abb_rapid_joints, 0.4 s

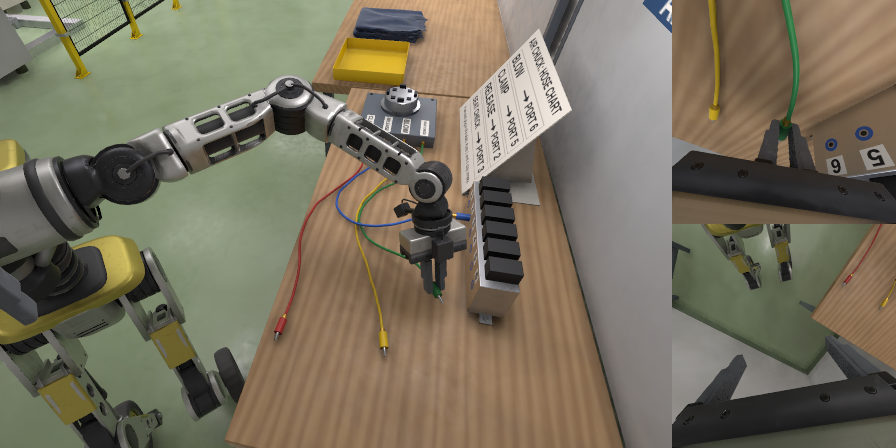R joints 127 -3 -74 66 122 -115 82, 335 65 391, 0 0 -100, 0 100 0, 110. L joints 39 98 -55 74 118 -58 -45, 380 627 59, 41 -10 -91, 25 97 0, 14. Torso joints 381. Base. Camera 605 272 665, -57 34 -75, 53 85 -1
T_ROB_R: MoveAbsJ [127.4,-3.2,-73.6,65.8,121.6,-115.1,81.8], vmax, fine, tool0;
T_ROB_R: g_MoveTo 110.0;
T_ROB_L: MoveAbsJ [39.2,97.6,-55.0,73.5,117.9,-57.9,-44.6], vmax, fine, tool0;
T_ROB_L: g_MoveTo 14.3;
Set_torso [380.6];
Set_base [0.0,0.0,0.0];

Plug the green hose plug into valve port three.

T_ROB_R: MoveAbsJ [127.5,-3.3,-73.5,65.5,121.6,-115.2,81.7], vmax, fine, tool0;
T_ROB_L: MoveAbsJ [36.3,109.1,-64.4,80.4,119.0,-43.6,-16.8], vmax, fine, tool0;
T_ROB_L: g_MoveTo 0.2;
Set_torso [379.5];
Set_base [-0.1,-0.1,0.0];
